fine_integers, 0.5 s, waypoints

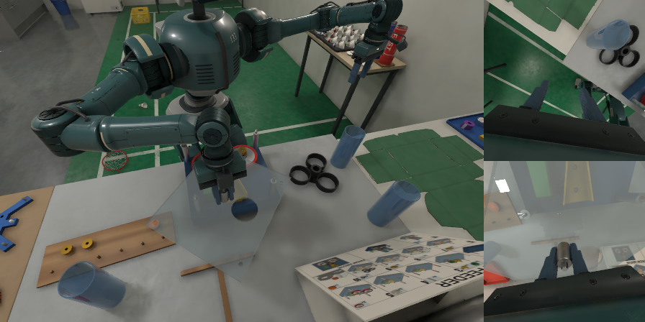R 478 -252 214, 14 -5 -99, 32 95 0, 24. L 417 412 292, 0 0 -100, -7 -100 0, 60. Base. Camera 730 -407 693, -50 42 -76, 64 77 1
47843,-25214,21353,4817,29534,-403,2363,41694,41178,29207,31383,-1122,-11,5972,0,0,0

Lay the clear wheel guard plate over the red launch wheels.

38733,-18040,21966,13524,26917,-1085,0,41669,41160,29206,31381,-1123,0,5972,-4,-24,-5
